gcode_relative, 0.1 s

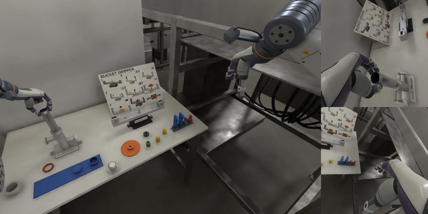R 581 -212 1289, 0 0 -100, 100 0 0, 96, tips 15 -12 123, 21 106 124, 4 106 125, -13 107 122, -28 104 102. L 633 569 1096, 3 4 -100, -92 39 -1, 27, tips 15 -25 124, 24 -67 125, 6 -67 125, -10 -41 60, -22 -40 55. Base. Camera 136 5 1538, 78 5 -62, 6 -100 0

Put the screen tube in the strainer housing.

T2 G91 G1 X0.0 Y-0.2 Z-13.0 A-0.5 B0.0 C0.0 S12.3
